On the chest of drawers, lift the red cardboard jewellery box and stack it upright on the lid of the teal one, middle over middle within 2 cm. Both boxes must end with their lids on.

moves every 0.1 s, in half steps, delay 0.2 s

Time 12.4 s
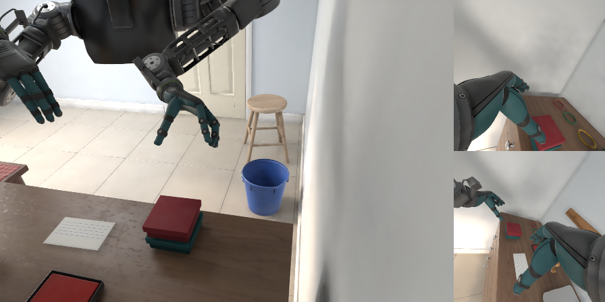C534 R402563388514599501573491432096t515488623i521606624m504606625r487607622e328573453 L473583384490557418403514521096t515512623i521396625m504394625r487393621e519525478

hold
hold
hold
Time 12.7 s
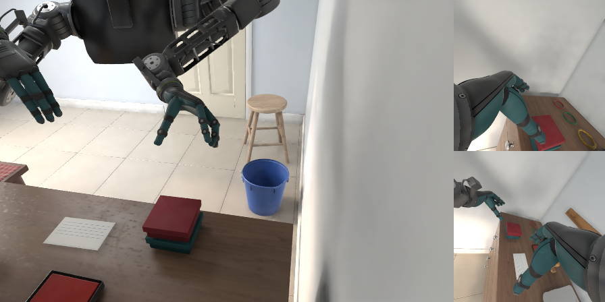C534 R402563388514599501573491432096t515488623i521606624m504606625r487607622e328573453 L473583384490557418403514521096t515512623i521396625m504394625r487393621e519525478

done
